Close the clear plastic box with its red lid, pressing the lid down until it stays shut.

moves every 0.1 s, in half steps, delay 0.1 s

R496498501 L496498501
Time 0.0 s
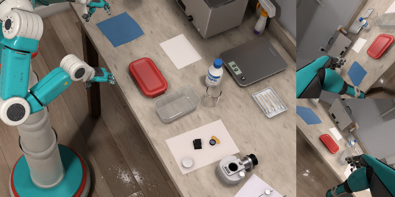C558 R478827464501600501588499548063t510492581i514569582m503570583r492570580l481569568e422796420 L473818524500600500412500452064t510508581i514431582m503430583r492430580l481431568e414807536

R498502502 L496502501
R498512502e502512500 L498512502e500514492
R496522501e502526500 L498524502e499530485
R496534499e502538500 L496534499e499542484
R498544500e500544502 L496542499e497546485
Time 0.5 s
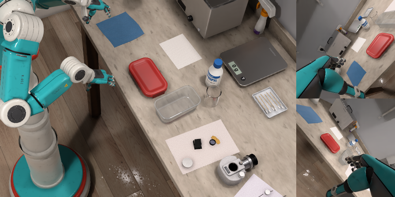C558 R478832464501600501588499548063t510492581i514569582m503570583r492570580l481569568e422800420 L473823524500600500412500452064t510508581i514431582m503430583r492430580l481431568e414813534

R498552502e499544504 L498552502e492548486
R496548501e500542502 L498548502e494546489
R496544501e500542502 L496544501e498544491
R498538502e502542500 L496540501e500544492
R498538502e502542500 L498540502e502544492
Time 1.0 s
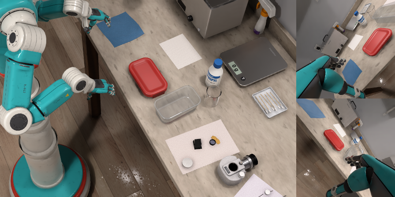C558 R478845464501600501588499548063t510492581i514569582m503570583r492570580l481569568e422812420 L473836525500600500412500452064t510508581i514431582m503430583r492430580l481431568e412825531

R498540500e502542500 L498540502e502544492
R496542499e500542500 L498542500e500544492
R496542501e502542500 L496542499e500544492
R498540502e502542500 L496542501e499544494
R498540502e502542500 L498540502e502544492
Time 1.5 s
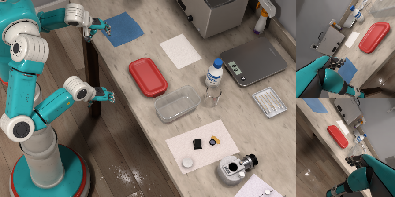C558 R478856464501600501588499548063t510492581i514569582m503570583r492570580l481569568e422823420 L473847524500600500412500452064t510508581i514431582m503430583r492430580l481431568e412837529

R498542502e502542500 L498540502e502544492
R496542501e500542500 L496542501e500544492
R496540499e500542500 L496542499e500544492
R498540500e502542500 L498540500e500544490
R498538502e502542500 L498538502e502542488
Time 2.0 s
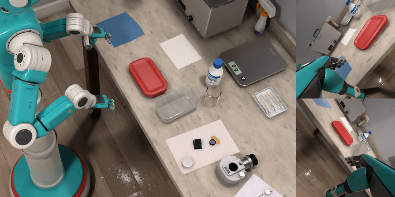C558 R478867464501600501588499548063t510492581i514569582m503570583r492570580l481569568e421834420 L473858524501600500412500452064t510508581i514431582m503430583r492430580l481431568e412849527

R498530502e504540499 L498530502e505542487
R498520500e504530499 L496520501e507532487
Le502516488
hold
R496500501
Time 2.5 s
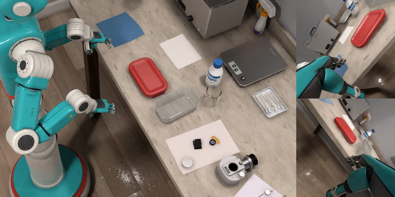C558 R478872463501600501588499548063t510492581i514569582m503570583r492570580l481569568e422841420 L473863524500600500412500452064t510508581i514431582m503430583r492430580l481431568e412855524

hold
hold
hold
Ri499500500m500496500r500499500
Ri498500500m500483497r500487500l500495503
Rt500500499i497500499m501463482r501466491l502476504
